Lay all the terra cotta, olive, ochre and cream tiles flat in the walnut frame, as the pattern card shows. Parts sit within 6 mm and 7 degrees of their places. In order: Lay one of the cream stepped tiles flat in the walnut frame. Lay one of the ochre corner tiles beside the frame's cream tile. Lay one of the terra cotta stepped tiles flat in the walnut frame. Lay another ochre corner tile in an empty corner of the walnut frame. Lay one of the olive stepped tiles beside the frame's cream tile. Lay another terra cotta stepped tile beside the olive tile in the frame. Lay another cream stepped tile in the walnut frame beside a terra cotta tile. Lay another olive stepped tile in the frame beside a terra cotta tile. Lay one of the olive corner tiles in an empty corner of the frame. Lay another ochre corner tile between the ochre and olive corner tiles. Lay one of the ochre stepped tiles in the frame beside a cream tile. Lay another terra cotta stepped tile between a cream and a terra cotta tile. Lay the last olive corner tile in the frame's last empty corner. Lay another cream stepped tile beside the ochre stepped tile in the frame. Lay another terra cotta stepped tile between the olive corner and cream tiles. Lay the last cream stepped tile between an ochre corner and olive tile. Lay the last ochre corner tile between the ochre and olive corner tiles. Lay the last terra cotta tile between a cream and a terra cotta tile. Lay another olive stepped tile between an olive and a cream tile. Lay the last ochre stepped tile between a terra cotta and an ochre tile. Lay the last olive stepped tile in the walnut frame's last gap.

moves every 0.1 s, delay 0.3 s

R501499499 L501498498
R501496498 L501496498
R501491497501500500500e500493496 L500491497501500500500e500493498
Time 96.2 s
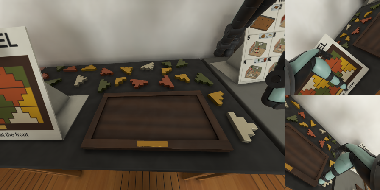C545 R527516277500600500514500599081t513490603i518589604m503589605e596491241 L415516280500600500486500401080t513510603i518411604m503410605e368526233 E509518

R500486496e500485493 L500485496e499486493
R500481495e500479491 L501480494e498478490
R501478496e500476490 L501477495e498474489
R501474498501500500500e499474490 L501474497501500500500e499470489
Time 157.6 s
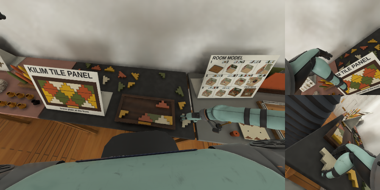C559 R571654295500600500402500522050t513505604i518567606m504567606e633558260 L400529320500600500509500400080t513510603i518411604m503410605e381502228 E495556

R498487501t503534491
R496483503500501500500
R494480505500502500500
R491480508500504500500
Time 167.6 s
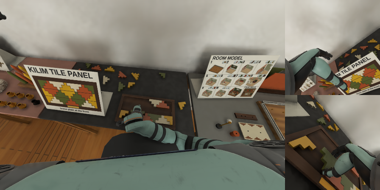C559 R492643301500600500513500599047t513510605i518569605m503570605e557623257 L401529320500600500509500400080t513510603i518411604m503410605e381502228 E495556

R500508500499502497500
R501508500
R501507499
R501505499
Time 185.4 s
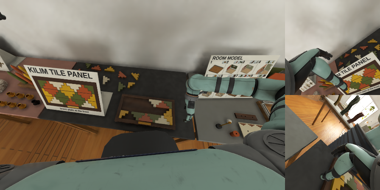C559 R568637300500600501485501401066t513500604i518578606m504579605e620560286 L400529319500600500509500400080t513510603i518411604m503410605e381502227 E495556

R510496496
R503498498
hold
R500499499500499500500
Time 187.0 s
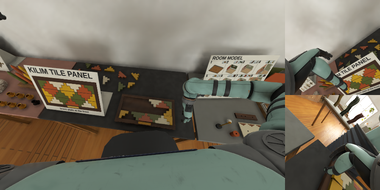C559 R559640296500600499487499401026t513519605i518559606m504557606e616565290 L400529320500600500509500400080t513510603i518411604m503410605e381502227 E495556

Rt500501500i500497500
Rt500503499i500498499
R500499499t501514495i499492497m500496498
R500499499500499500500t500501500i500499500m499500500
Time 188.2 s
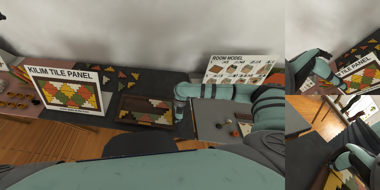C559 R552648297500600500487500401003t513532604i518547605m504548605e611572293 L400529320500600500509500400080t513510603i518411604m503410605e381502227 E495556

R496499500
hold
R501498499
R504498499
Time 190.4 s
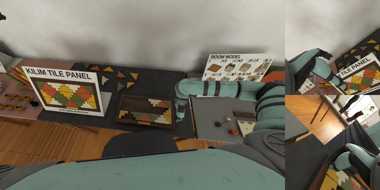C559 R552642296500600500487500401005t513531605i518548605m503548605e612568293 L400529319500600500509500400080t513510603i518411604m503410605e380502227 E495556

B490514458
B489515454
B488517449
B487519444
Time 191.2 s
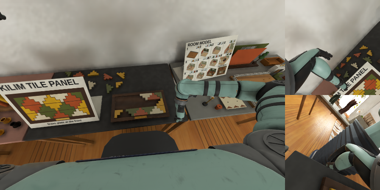C559 R552642296500600500487500401005t513531605i518548605m503548605e612568293 L400529319500600500509500400080t513510603i518411604m503410605e380502227 E495556

B483525426
B483526423
B482526421
B482527419
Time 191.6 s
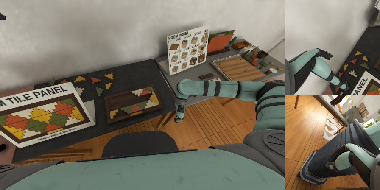C559 R552642297500600500487500401005t513531605i518548605m503548605e612568293 L400529320500600500509500400080t513510603i518411604m503410605e380502227 E495556

B482528417
B481528416
B481528415
B481528415
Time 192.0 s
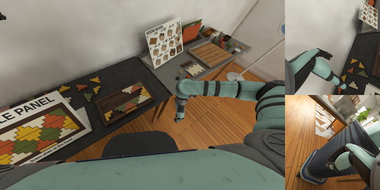C559 R552642297500600500487500401005t513531605i518548605m503548605e612568294 L400529320500600500509500400080t513510603i518411604m503410605e380502228 E495556

B481528416
B481528417
B482528417
B482528418
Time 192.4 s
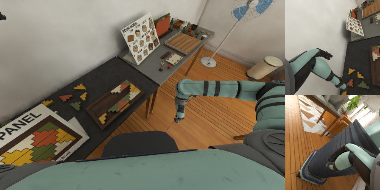C559 R552642297500600500487500401005t513531605i518548605m503548605e612568294 L400529320500600500509500400080t513510603i518411604m503410605e381502228 E495556

B482527420
B482526422
B483525425
B484524427
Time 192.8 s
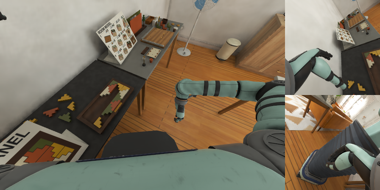C559 R552642297500600500487500401005t513531605i518548605m503548605e612569294 L400529320500600500509500400080t513510603i518411604m503410605e381502228 E495556

B485523430
B485522434
B486521439
B487519443
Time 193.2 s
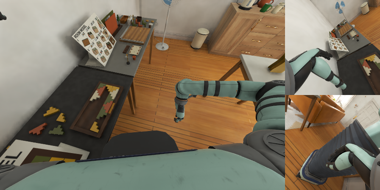C559 R552642297500600501487501401005t513531605i518548605m503548605e612569294 L400529320500600500509500400080t513510603i518411604m503410605e381502228 E495556

B487517446
B488516451
B490514456
B491512462
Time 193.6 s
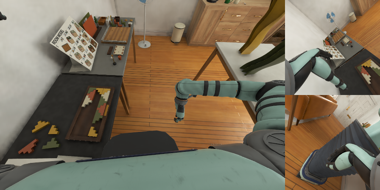C559 R552642297500600500487500401005t513531605i518548605m503548605e613569294 L400530320500600500509500400080t513510603i518411604m503410605e381502228 E495556

B492511467
B493509472
B495507478
B496506484
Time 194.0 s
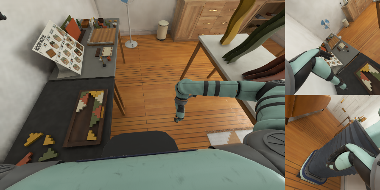C559 R552642297500600501487501401005t513531605i518548605m503548605e613569294 L400530320500600500509500400080t513510603i518411604m503410605e381502228 E495556

B498504490
B499501495
hold
hold
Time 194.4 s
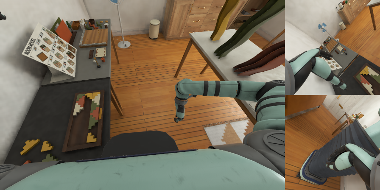C559 R552642297500600501487500401005t513531605i518548605m503548605e613568294 L400529320500600500509500400080t513510603i518411604m503410605e381502228 E495556

hold
hold
hold
hold
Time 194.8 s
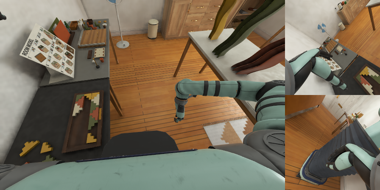C559 R552642297500600500487500401005t513531605i518548605m503548605e612568293 L400529320500600500509500400080t513510603i518411604m503410605e381502227 E495556

hold
hold
E505500
E522500
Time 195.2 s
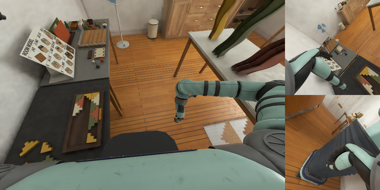C559 R552642297500600500487500401005t513531605i518548605m503548605e613568293 L400530320500600500509500400080t513510603i518411604m503410605e381502227 E495556

E551499
E584498
E614497
E636496
E647496
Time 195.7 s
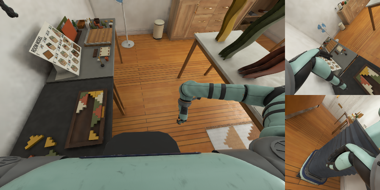C559 R557642292500600500479500402005t513531605i518548605m503548605e617568284 L408529328500600500500500400080t513510603i518411604m503410605e381502237 E500556

E647496
E635496
E614497
E583498
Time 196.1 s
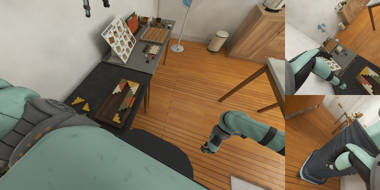C557 R579642254500600500431500427005t513531605i518548605m503548605e626569216 L470530361500600500449500414080t513510603i518411604m503410605e400503298 E531555

E548499
hold
hold
hold
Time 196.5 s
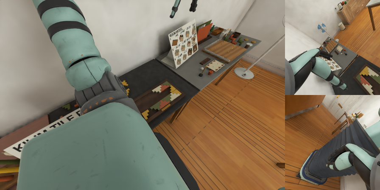C555 R579643210500600500404500472005t513531605i518548605m503548605e600569154 L539530359500600500412500452080t513510603i518411604m503410605e447503340 E562554

hold
hold
hold
hold
L499500501501500500500
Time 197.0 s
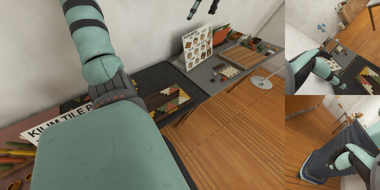C555 R577643204500600500402500479005t513531605i518548605m503548605e594570146 L548531355500600500409500459080t513510603i518411604m503410605e455503343 E566554

L499502505503499500500
L499506510505499500500
L499509515507499500500e499503502
L499512520510499500500e498502501
L499515524513500500500e498503502
L498517527515501500500e498505503
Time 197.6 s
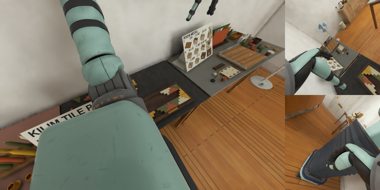C555 R577643204500600500402500479005t513531605i518548605m503548605e594570147 L548532358500600504409501458080t513510603i518411604m503410605e455504344 E566554

L498520528517502501500e498507504
L499522527519504501500e498508505
L499523526521507502500e497508505
L500525522522510503500
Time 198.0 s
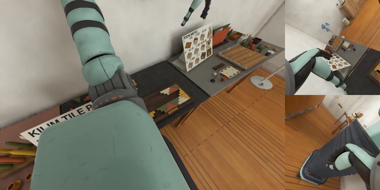C555 R577643204500600500402500479005t513531605i518548605m503548605e594570146 L548539369499598522409509459080t513510603i518411604m503410605e454506345 E566554

L501527516522513503500
L504528509522518503500
L508526503521522503500
L513523499521526502500
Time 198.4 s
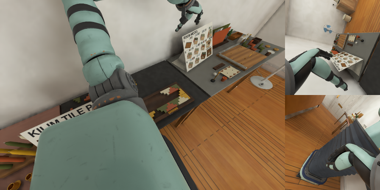C555 R577643204500600500402500479005t513531605i518548605m503548605e594569146 L549550382500587550405516472080t513510603i518411604m503410605e453510347 E566554

L517519496520531501500
L517520492519535502500
L511525487519537505500
L503533481518539509500
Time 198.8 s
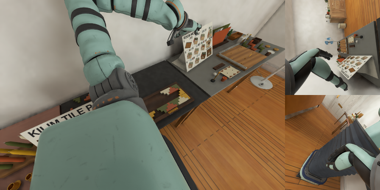C555 R577643204500600500402500479005t513531605i518548605m503548605e594569146 L553561385517567572402515509080t513510603i518411604m503410605e452514350 E566554

L493542477516541512500
L480550475514541516500
L468557475512540520500e501512506
L456560478510538523500e500514506
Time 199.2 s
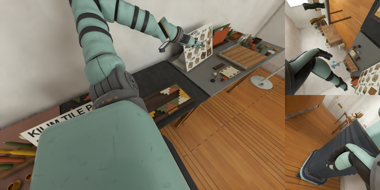C555 R577643204500600500402500479005t513531605i518548605m503548605e594569146 L560573379553550568422498562080t513510603i518411604m503410605e453519353 E566554

L446558482508536526500
L438555487506534528500
L433549493504532529500
L431541498503529529500
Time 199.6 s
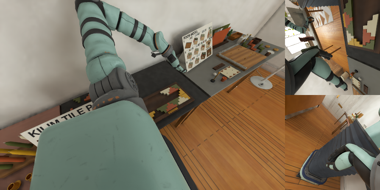C555 R577643204500600500402500479005t513531605i518548605m503548605e594570146 L548598368572557539475469592080t513510603i518411604m503410605e453524355 E566554

L431532502502525529500
L435524504502521528500
L441517506501517526500
L447510507501514523500
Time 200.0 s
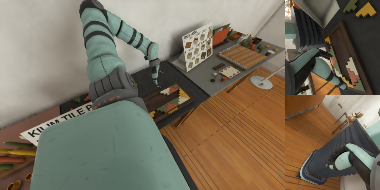C555 R577643204500600500402500479005t513531605i518548605m503548605e594570146 L519621363555583511535465587080t513510603i518411604m503410605e454529357 E566554

L455506508501512520500
L463502507500509517500
L471500505500506514500
L480499504501504510500
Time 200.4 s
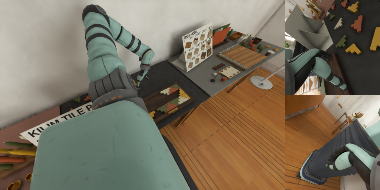C555 R577643204500600500402500479005t513531605i518548605m503548605e594570146 L492630365523597501568483572080t513510603i518411604m503410605e454532358 E566554

L489498502501503506500
L496498500
hold
hold
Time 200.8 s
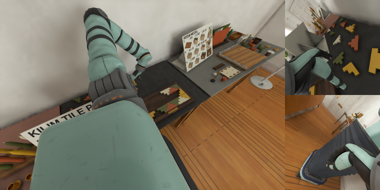C555 R577643204500600500402500479005t513531605i518548605m503548605e594570146 L478631368502600499577499564080t513510603i518411604m503410605e454534358 E566554

hold
hold
L499497498
hold
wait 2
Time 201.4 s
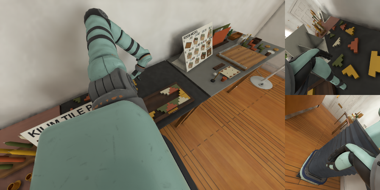C555 R577643204500600500402500479005t513531605i518548605m503548605e594570146 L477631368500600500578500563080t513510603i518411604m503410605e454534358 E566554

Rt500495500i500504500m500504500 L499503507500495500500t500496501i500504501m500504500
Rt500490500i500510500m500510500 L497508517501489501500t500490501i500510501m500510500
Rt500485500i500515500m500515500 L493515528503483503500t500496501i500503501m500502500
Rt500482500i500518500m500517500 L489522536505477505500t500484503i500509502m500506501
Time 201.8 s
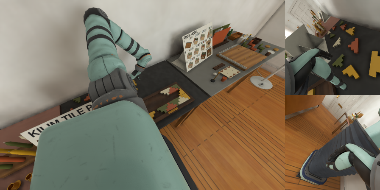C555 R577643204500600500402500479005t513531605i518548605m503549605e594570146 L477631368500600500577500564080t513510603i518411604m503410605e454534358 E566554

Rt500481500i500519500m500518500 L486524539506475507500t500497500i500503500m500503500
Rt500483500i500516500m500516500 L486522539506476508500i500503500
L491518530506481509500m500504499
Ri500505500 L497513519505487508500t499500500i500499500m500502500
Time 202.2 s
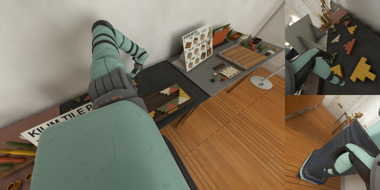C555 R577643204500600500402500479037t513515605i518565605m503565605e594570146 L474639382494600503555501583069t513500606i518419606m503417606e456543360 E566554

L500506509503493505500t500485501i500510501m500506500
L500500502502498502500t500500499i500501499m500501500
L499498499t501491500i500504500m500504500
Lt500508499i500495499m500498500
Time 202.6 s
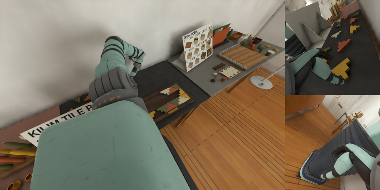C555 R577643204500600500402500479064t513501605i518578605m503578605e594570146 L470647393481598505532501595065t513499605i518421606m504422605e462559362 E566554

Li500497499
hold
hold
R500499498
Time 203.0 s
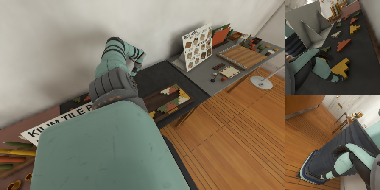C555 R577643204500600500402500479065t513501605i518578605m503578605e594570146 L470647394480598507532500595058t513495605i518424606m504424605e463560362 E566554

hold
hold
hold
L497508499500501500500
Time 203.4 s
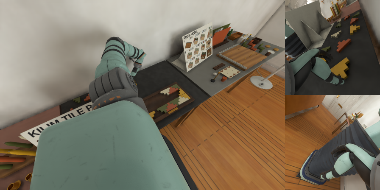C555 R577643204500600500402500479065t513501605i518578605m503578605e594569146 L470647394480598507532500595065t513500605i518422605m504422605e463560362 E566554

L495517499
L497517499
L499512498t500499500i500504500m500503500
L499507498t500493500i500510500m500508500
L499502499t500490500i500514500m500512500
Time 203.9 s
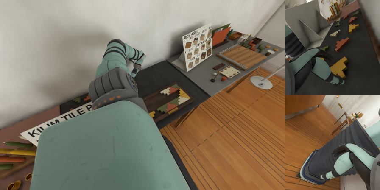C555 R577643204500600500402500479065t513501605i518578605m503578605e594569146 L469651394480598507533500595065t513500605i518422605m504422605e464564362 E566554

L500500499t500490500i500513500m500512500
L500500499t500490500i500509501m500512500
L500499499t500495500i500503500m500501500
L500497499t501482498i499510498m500504498
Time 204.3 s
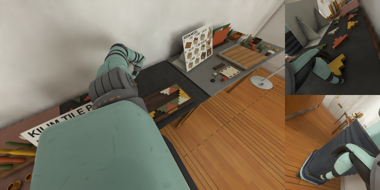C555 R577643204500600500402500479065t513501605i518578605m503578605e594569146 L469655394480598507533500595053t513495605i518430605m504429605e466567361 E566554

L500493500t502469494i499518496m500507497
L499488499500500499500t502466493i499520495m500510497
L501483497499498496500t502466492i500523495m500512497
L503479494498495493500m500513497
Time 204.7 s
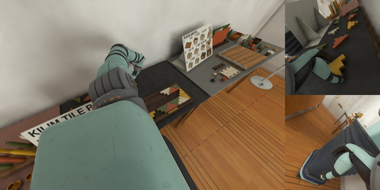C555 R577643204500600500402500479065t513501605i518578605m503578605e594570146 L469655394480598507533500594049t513494605i518433606m504432606e466567361 E566554

L509475488498490491500
L517474483498487491500
L530483476498485491500
L541493470498483491500
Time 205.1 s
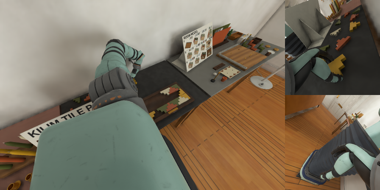C555 R577643204500600500402500479065t513501605i518578605m503578605e594569146 L470649393485599505529500596047t513492605i518433605m503432605e462561361 E566554

L546498469498482494500
L549498470499481497500
L549498470500481499500
L549498469499482500500
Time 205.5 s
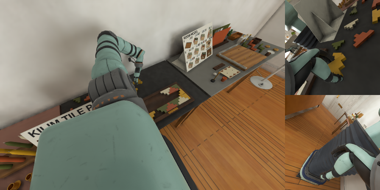C555 R577643204500600500402500479065t513501605i518578605m503578605e594570146 L483643383498600501508499600047t512492605i518433605m503433605e457553361 E566554

L549498468498482503500
L548499468498482506500
L544501469497483507500
L538502472496485508500
